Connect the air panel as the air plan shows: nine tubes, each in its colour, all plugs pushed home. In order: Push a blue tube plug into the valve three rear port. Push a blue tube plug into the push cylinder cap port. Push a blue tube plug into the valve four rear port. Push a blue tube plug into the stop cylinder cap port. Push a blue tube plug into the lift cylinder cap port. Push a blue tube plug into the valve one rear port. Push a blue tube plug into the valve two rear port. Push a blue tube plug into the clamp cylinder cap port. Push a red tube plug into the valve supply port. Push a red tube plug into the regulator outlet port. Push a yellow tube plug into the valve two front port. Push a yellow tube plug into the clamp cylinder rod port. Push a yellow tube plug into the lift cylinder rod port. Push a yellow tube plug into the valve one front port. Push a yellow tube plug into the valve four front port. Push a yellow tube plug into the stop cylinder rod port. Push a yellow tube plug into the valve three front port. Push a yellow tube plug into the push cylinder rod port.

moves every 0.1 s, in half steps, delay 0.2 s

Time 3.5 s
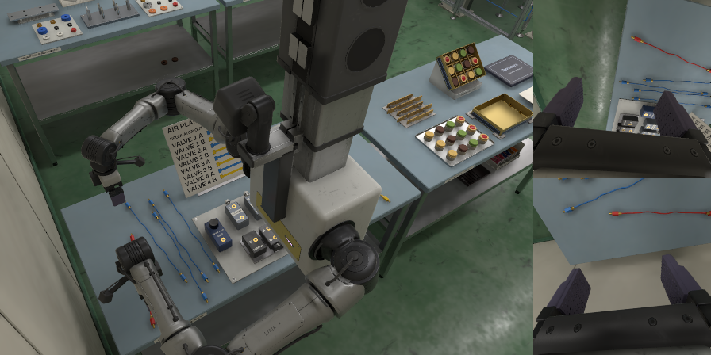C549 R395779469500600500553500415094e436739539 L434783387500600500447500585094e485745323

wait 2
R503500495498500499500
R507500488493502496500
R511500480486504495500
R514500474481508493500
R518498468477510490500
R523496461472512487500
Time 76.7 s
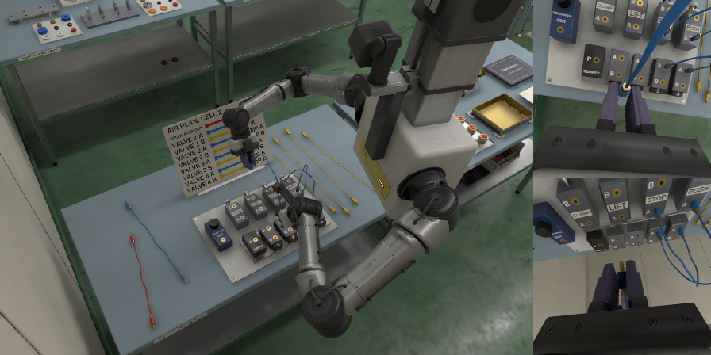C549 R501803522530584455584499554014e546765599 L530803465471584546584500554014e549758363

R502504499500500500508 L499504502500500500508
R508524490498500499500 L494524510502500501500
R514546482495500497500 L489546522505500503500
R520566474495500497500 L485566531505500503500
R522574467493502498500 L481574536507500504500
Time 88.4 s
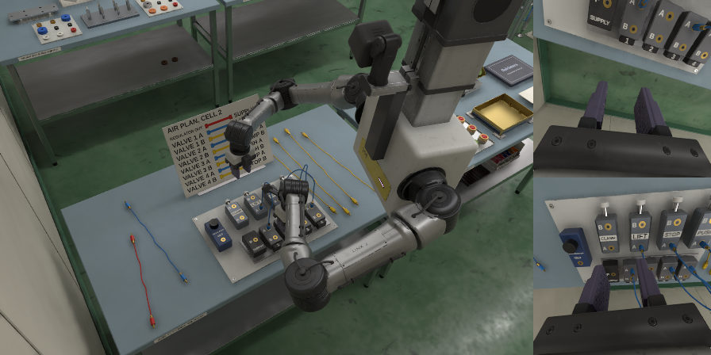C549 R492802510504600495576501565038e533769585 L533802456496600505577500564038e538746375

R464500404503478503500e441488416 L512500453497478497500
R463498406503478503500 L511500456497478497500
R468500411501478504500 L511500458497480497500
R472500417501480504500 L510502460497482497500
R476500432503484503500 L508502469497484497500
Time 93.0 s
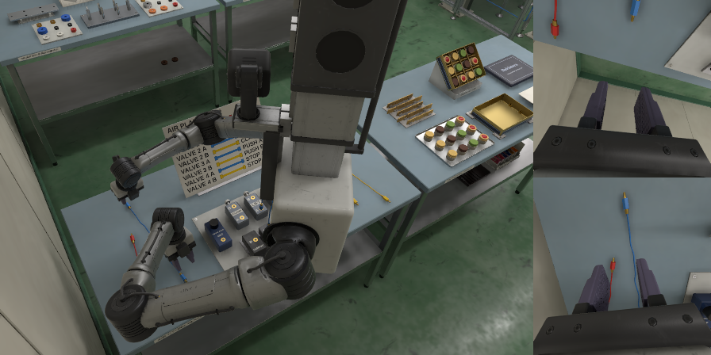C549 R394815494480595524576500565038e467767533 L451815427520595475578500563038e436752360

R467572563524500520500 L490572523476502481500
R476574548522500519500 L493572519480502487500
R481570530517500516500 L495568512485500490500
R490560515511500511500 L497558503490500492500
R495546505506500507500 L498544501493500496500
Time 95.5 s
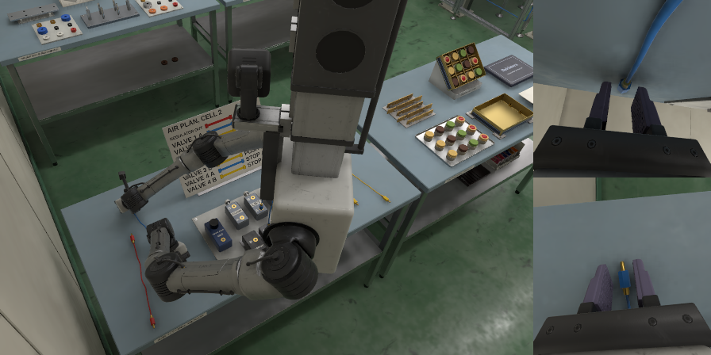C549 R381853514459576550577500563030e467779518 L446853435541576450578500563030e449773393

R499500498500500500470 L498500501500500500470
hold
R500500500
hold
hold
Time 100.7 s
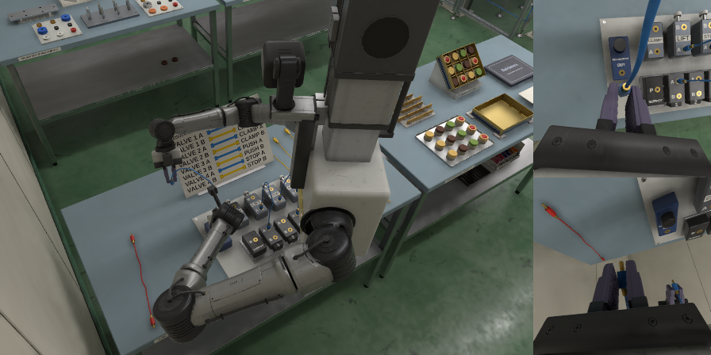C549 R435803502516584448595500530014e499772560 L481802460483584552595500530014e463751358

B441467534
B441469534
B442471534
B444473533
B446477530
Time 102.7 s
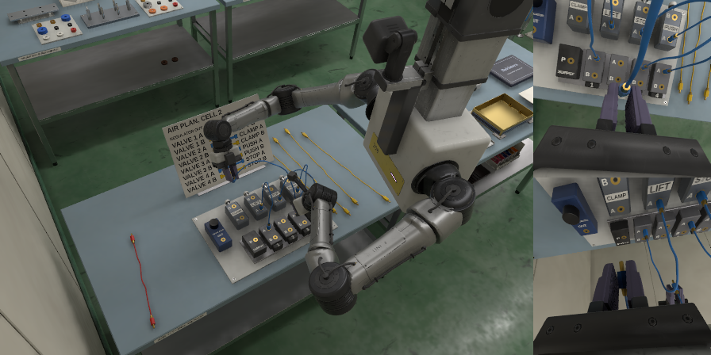C549 R486803506529584454584500554014e534772580 L542802477471584546584500554014e554751375

R518568483495500495500 L488566526505502503500
R517574479495502495500 L485574529507502504500
R517576477493502498500 L483576531508500506500e514554529
R518576474493500498500 L483576531507500504500
R519566476495500497500 L485566529507500504500
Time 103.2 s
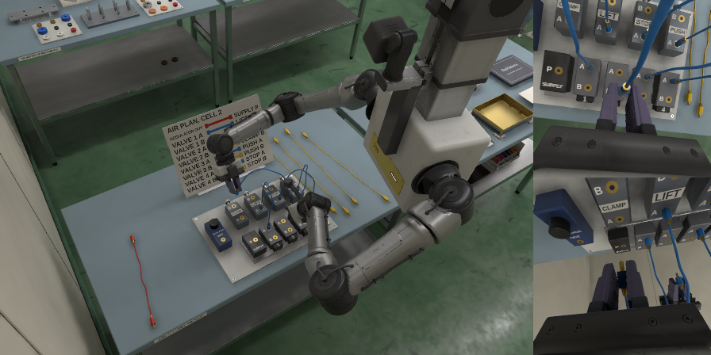C549 R489818501532581450585500553014e537778577 L538818483469581550585500553014e556762380

R515554477495500497500 L486556524505500505500
R511544480495500497500 L487544520505500503500
R509534485 L490532515
R506518492 L494516508501500502500
L499506502
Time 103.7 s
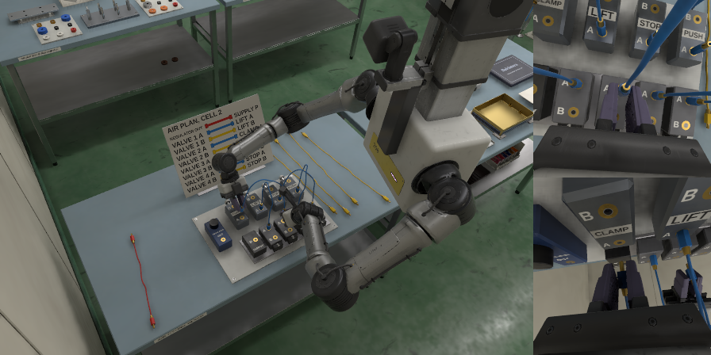C549 R494834495534577446584500554014e541786571 L534834490466577554585500553014e560774387

hold
hold
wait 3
L498498501
hold
hold
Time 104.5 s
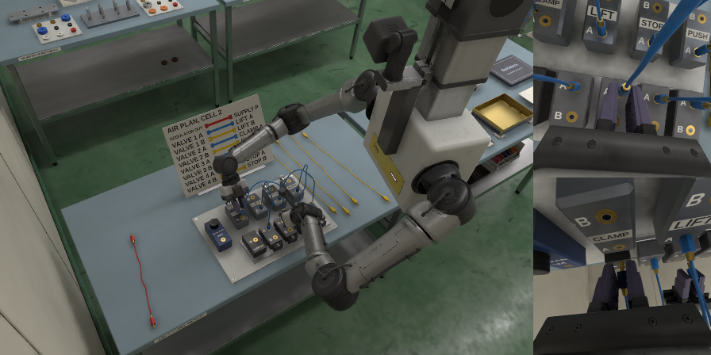C549 R494836495534577446584500554014e541786570 L534835491466577554585500553014e560775389

hold
R498510501498502499500 L500510500
R498520501 L501520498502500499500
R501522502 L502520499
R502516499 L499516498
R500512500 L498512501
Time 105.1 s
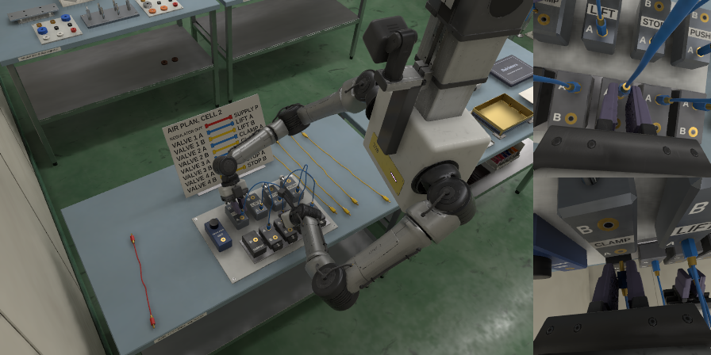C549 R494838495534576445585500553014e542787569 L534837491466576555585500553014e561776389

R498512501 L500512500
R499508502502500501500 L503508497498500499500
R497504503505500503500 L503504495495500497500
R495502505512500507500 L505502495488500493500
R496500507520500511500 L504500493480500489500e466468519
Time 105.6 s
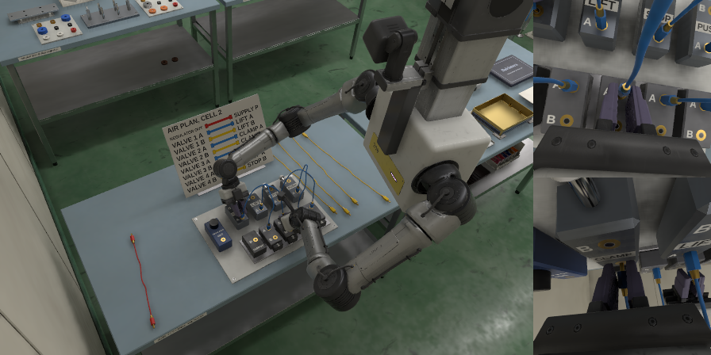C549 R494841495534576445585500553014e542788568 L534841490466577555585500553014e562778389

R496498507523500515500 L504500493477500485500
R497498505525500516500 L503498495475500484500
R497498505525500516500 L503498495473500484500
R497498505525500516500 L503498497473500484500
R499498502525500516500 L503496497475500484500
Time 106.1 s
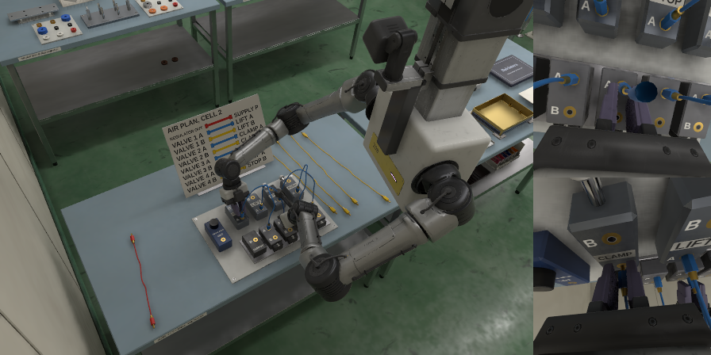C549 R493841497525588460585500553015e541786570 L535840489475588541585500553015e554770394

R500496500524500514500 L501496498475500484500e475470538
R500498500515500509500 L502498499485500490500
hold
hold
R500502500501500502490 L500500500499500498490
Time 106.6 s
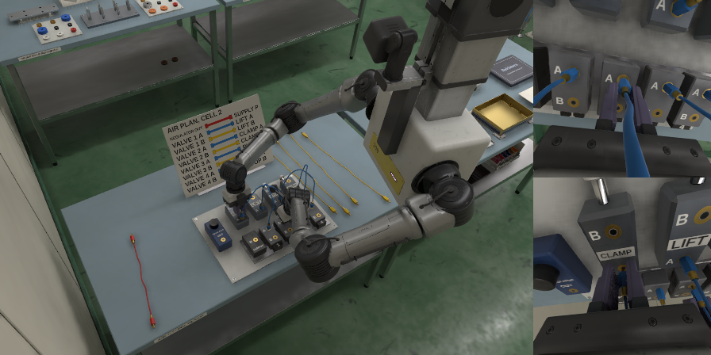C549 R493840497513597479585500553014e538784569 L535840488487597521585500553014e548763404

R500502500499500504500 L500502500497500497500
R500502500499500504500
R500504500 L500504500
L500506500
R500506500502500501500 L500506500499500498500
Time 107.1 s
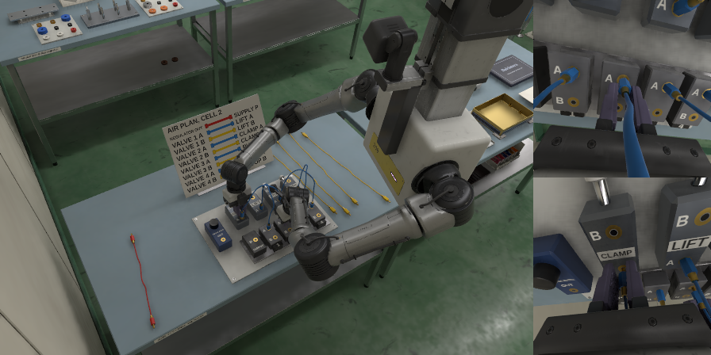C549 R493840497511597479585502553014e539784570 L535840489488597520585499553014e548763404

R500508500505500503500 L500508500495500497500
R500510500505500505500 L501512502495500495500
R500512500498502501500 L500514500502500501500
R500514500490502494500 L502514499510500508500
R500516500498500501500 L502516499501500502500
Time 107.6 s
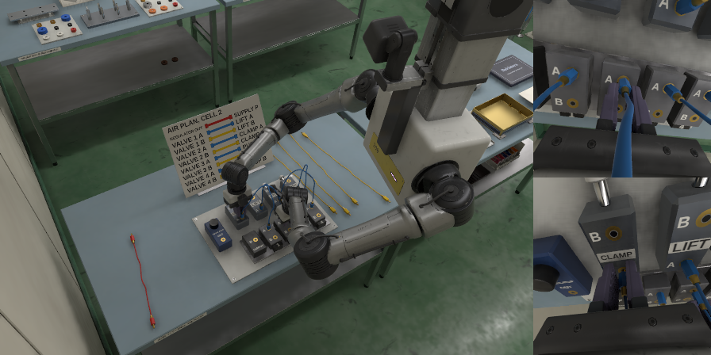C549 R493841497510598481584502554014e539784569 L535841489490598518584499553014e547763406

R501516498510500508500 L502516499490500492500
R502518499505502503500 L502518499495500495500
R500514500493500496500 L501520498505500503500e507510494
R500514500496500499500 Le503508497
R500512500503502503500 L503516497498500499500
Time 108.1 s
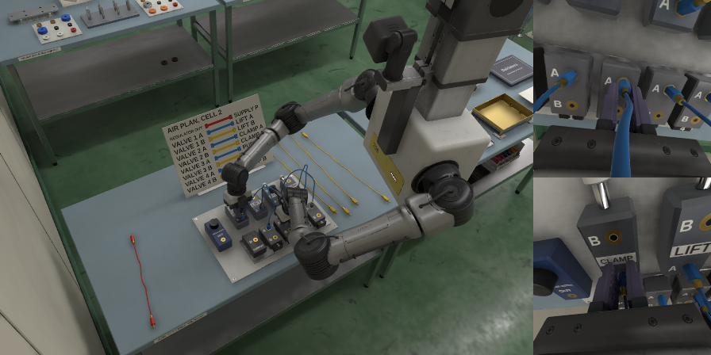C549 R493843497511597480585502553014e539785569 L535841489489598519585499553014e548764405

R500512500505502505500
L503516497495500497500
hold
hold
R500504500 L503508497
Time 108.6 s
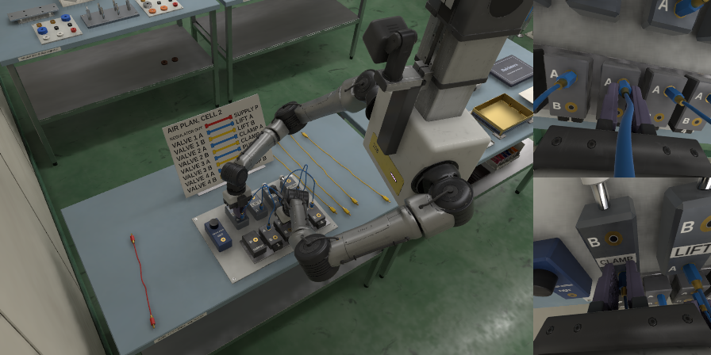C549 R493843497512597478585502553014e539785569 L535842489488597521585499553014e548764404

R500498500 L503502497
R500496500
hold
hold
L502502499502500501500
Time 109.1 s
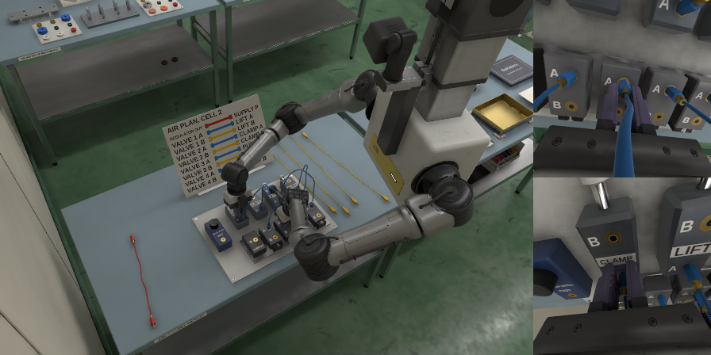C549 R493843497511597479585502553014e539785569 L535842489488597520585499553014e548764405

L502502499507500504500
L502504499
hold
L501506502
L501508502
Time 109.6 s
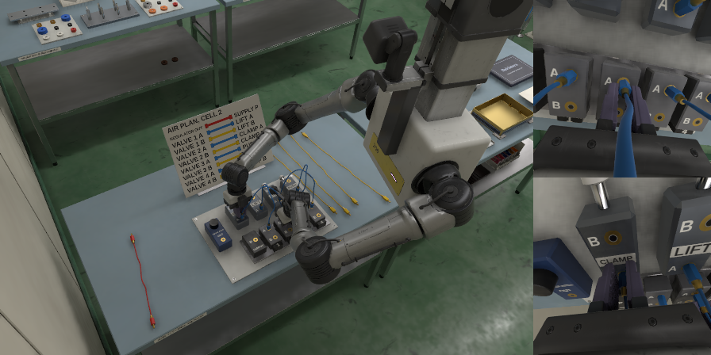C549 R493843497510597479585502553014e539785569 L535842489486596523585499553014e549765403

L501508502495500495500
L501510502490500494500
L500514500502500501500
L502518499517500510500
L502518499502500501500e504506501
L501514502485500490500e486488535
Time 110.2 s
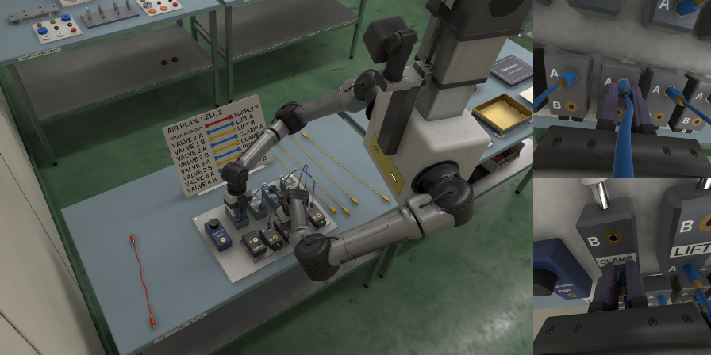C549 R493843497510597480585502553014e539785569 L535842489487597522585499553014e548765404

L501512502493500496500
L502514499510500506500
L502514499507500504500
L502512499497500497500
L502512499495500495500
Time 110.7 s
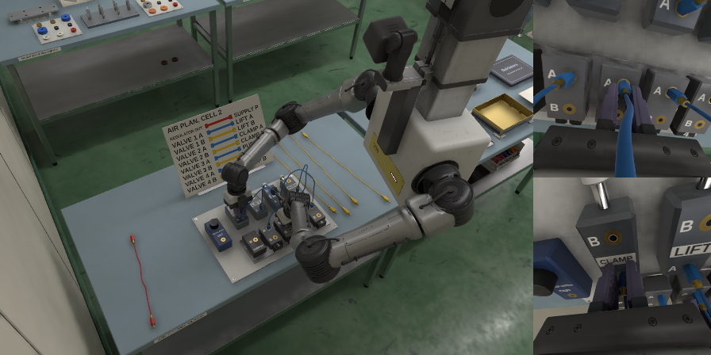C549 R493843497510597480585502553014e539785569 L535843489485596525585499553014e549765403

hold
hold
L502504499
L500498500
L500496500498500499500
hold
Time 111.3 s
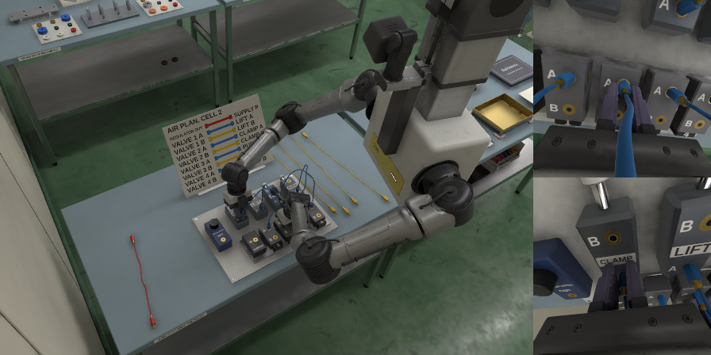C549 R493843497510597479585502553014e539785569 L535843489486596525585499553014e549765403

hold
R500502500 L500502500
R500506500 L500506500
R500508500
hold
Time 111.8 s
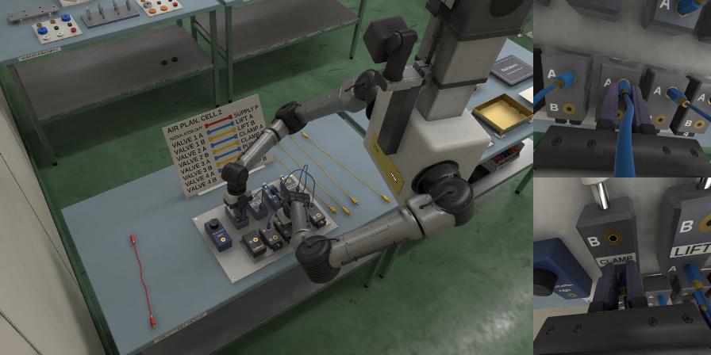C549 R493843497511597479585502553014e539785569 L535843489486596524584499554014e549765404

R500504500 L500504500
R500502500500500500510 L500502500500500500510
L500500500
hold
R500500500
hold
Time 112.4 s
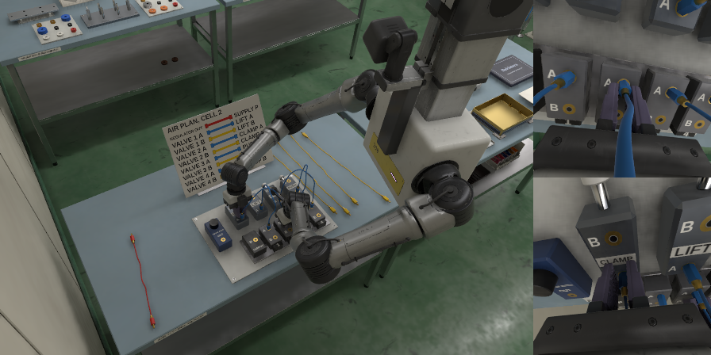C549 R493843497511597479585502553020e539785569 L535843489486596524584499553014e549765403

hold
R499496502 L502496499
R493476512 L508474490
R486450524502500501500 L514450476498500499500e488464472
R478428535505500503500 L517428469495500497500
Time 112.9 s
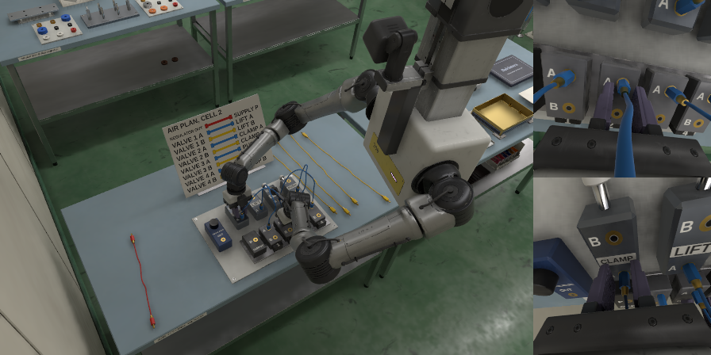C549 R493842498511597479585502553024e539785569 L536842488486596524585499553024e549765403

R475416540507500502514 L518416468493500496514
R473410540507500502500 L519412470490500494500
R475410540509500502500 L517410471488500493500e482432480
R474414536511500503500 L512412466487500491500e484426477
R474420526512500505500 L501418456485500491500
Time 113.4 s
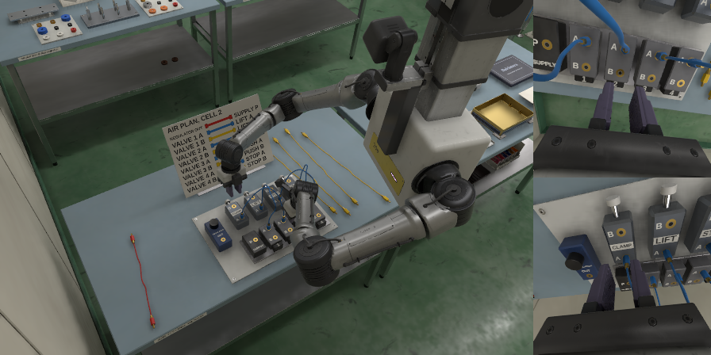C549 R486820508508598484585502553024e535776577 L540821480489598518584500554024e545752395

R475444498509500504500 L479444437488500493500
R476468473507500504500 L457468423490502494500
R480486456507500502500 L444484414492502494500
R481492453505500503500 L440488415495500495500
R482494455505500503500 L441494416495500497500
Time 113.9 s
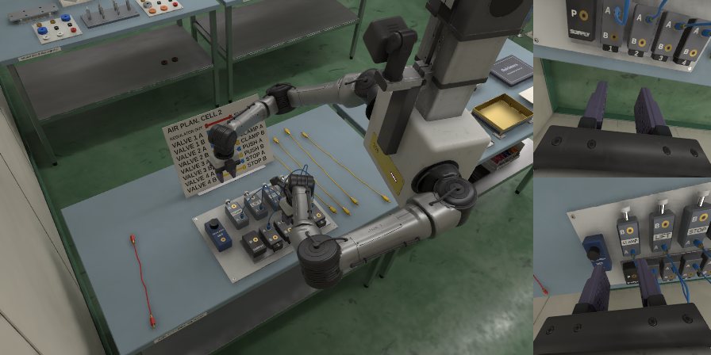C549 R479804508504600493585500553038e529768576 L535805464495600507585500553038e545736385

R481494453505500503500 L441496416495500497500
R483496451505500503500 L440496415495500497500e522478459
R483498453 L441496416
R484498455502502501500 L444498422496500499500
R487500458503502503500 L448500431495500497500
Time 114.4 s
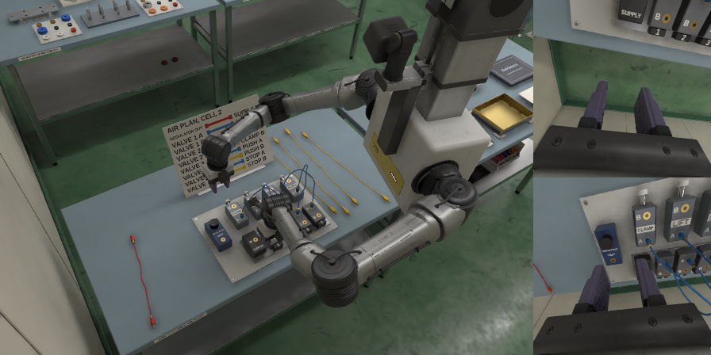C549 R474803495502600497585500553038e522767563 L518803440499600503585500553038e551730370

R489500466503500503500 L455500441
R491500473 L467500453
R494500485 L483502476498500501500
L494502493
hold
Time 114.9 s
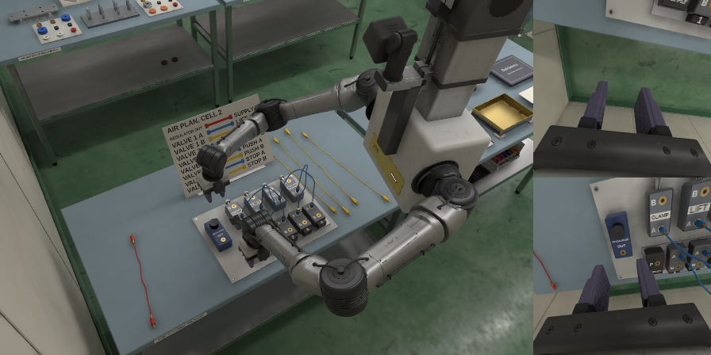C549 R471803485501600499585500553038e518767552 L507803424500600501585500553038e555728364

hold
B501500500
B506501498
B514504495
R498498499 B524508493
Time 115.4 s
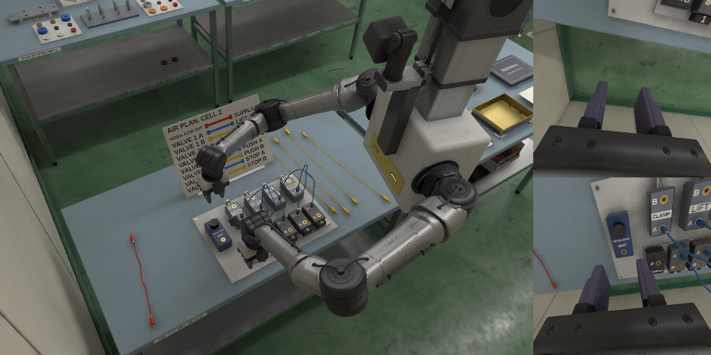C549 R471803485501600499585500553038e518767551 L506803424500600500585500553038e555728365

B535511490
B543513487
B550516484
B555518483
B559520482
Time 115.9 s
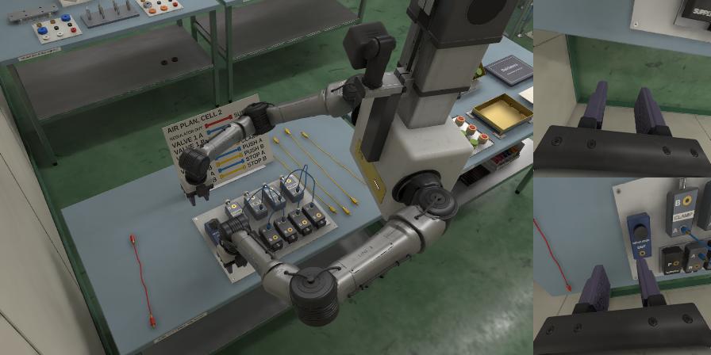C549 R456803481500600499587500549038e507767546 L489803419500600500587500549038e538728359

B561522481
B562524480
B560524481
B557523482
B553522483
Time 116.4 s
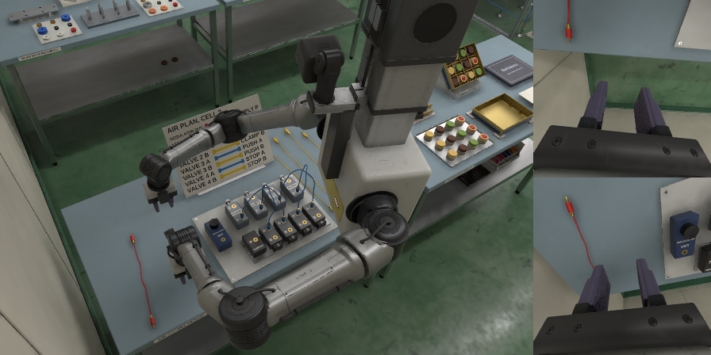C549 R427803473500600499590500543038e483767535 L455803409500600500590500543038e501728346

B547521485
B539519487
B531515490
B523511493
B513506495
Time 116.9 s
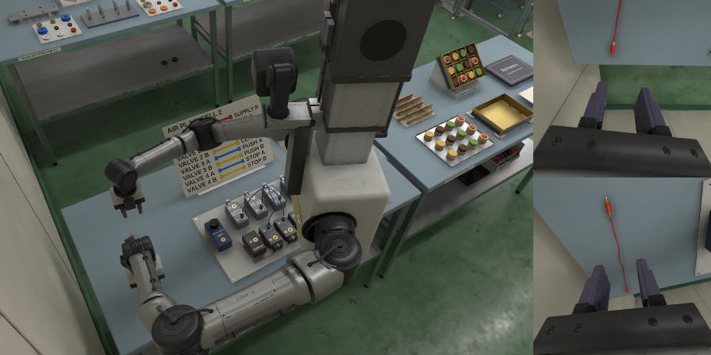C549 R404803467500600499593500538038e463767525 L428803400500600500593500538038e469728335

hold
hold
hold
hold
hold
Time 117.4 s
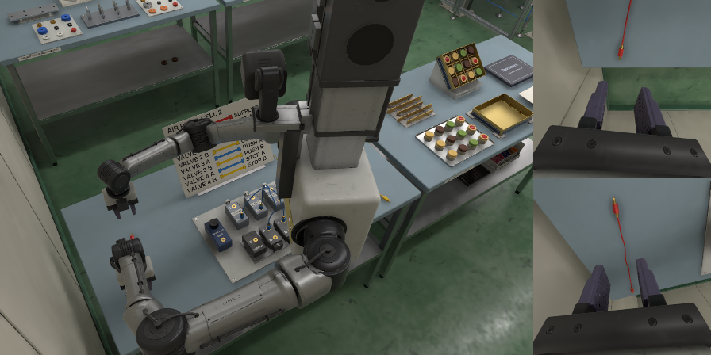C549 R400803466500600499593500536038e458767523 L424803400500600500593500536038e461728333

hold
R495522512514500505500 L505520495486500495500
R489542522528500511500 L506542490475500490500
R488552524532500512500 L508554490470500487500
R488556524530500513500 L508556490468500488500
